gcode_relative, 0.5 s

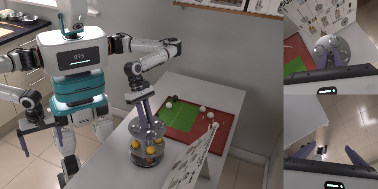R 409 -251 938, 0 0 -100, 1 -100 0, 128. L 511 192 994, 41 10 -91, 23 -97 0, 22. Base. Camera 1292 -236 1758, -74 37 -56, 44 90 2

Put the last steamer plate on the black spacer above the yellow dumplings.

T2 G91 G1 X0.7 Y-1.4 Z-32.7 A0.0 B0.0 C0.0 S14.7
